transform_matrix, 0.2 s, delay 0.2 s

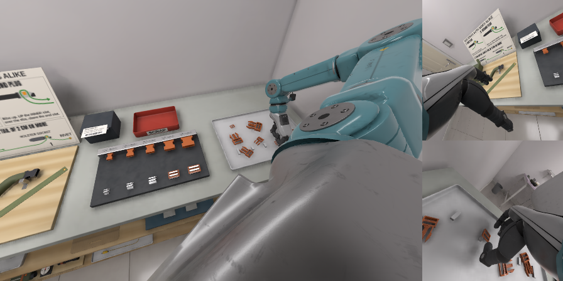R 161 -542 16, 0 0 -100, -80 60 0, 26, tips 16 18 106, 16 75 108, 6 43 74. L 462 226 227, 0 0 -100, -100 0 0, 96, tips 15 12 123, 21 -106 124, 4 -106 125. Base. Head -49 52. Camera 111 -57 526, 41 -47 -78, -75 -66 0
right matrix: -0.598 -0.801 -0.002 0.161 -0.801 0.598 0.003 -0.542 -0.001 0.004 -1.000 0.016; gripper: 0.026; thumb: 0.016 0.018 0.106; index: 0.016 0.075 0.108; middle: 0.006 0.043 0.074
left matrix: 0.000 -1.000 0.000 0.462 -1.000 0.000 0.000 0.226 0.000 0.000 -1.000 0.227; gripper: 0.096; thumb: 0.015 0.012 0.123; index: 0.021 -0.106 0.124; middle: 0.004 -0.106 0.125
base: 0.000 0.000 0.000
head: -0.850 0.899

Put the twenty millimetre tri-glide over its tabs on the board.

right matrix: -0.563 -0.827 -0.002 0.162 -0.827 0.563 0.003 -0.542 -0.001 0.004 -1.000 0.011; thumb: 0.017 0.018 0.106
